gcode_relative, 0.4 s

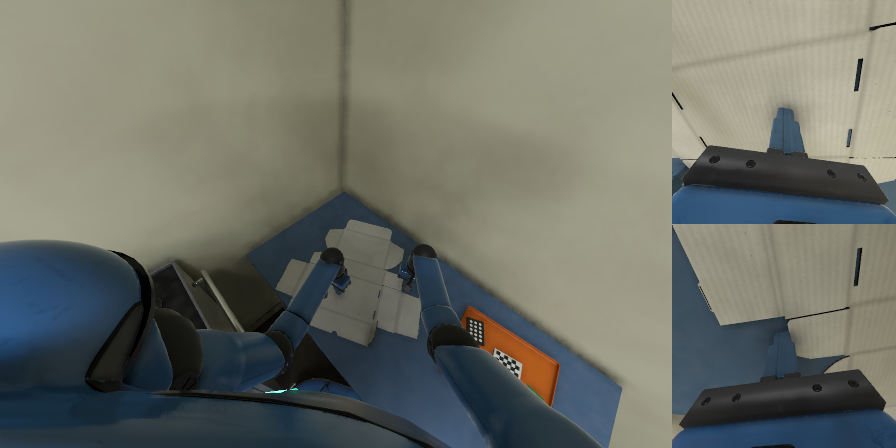R 587 -119 13, 1 5 -100, 2 100 5, 0. L 480 128 15, 0 -12 -99, 37 92 -11, 0. Base. Camera 100 21 893, 61 19 -77, 30 -95 0

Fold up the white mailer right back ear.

T1 G91 G1 X-0.2 Y1.4 Z14.2 A2.9 B-1.5 C-0.1 S0.3
T2 G91 G1 X-0.9 Y-0.3 Z0.0
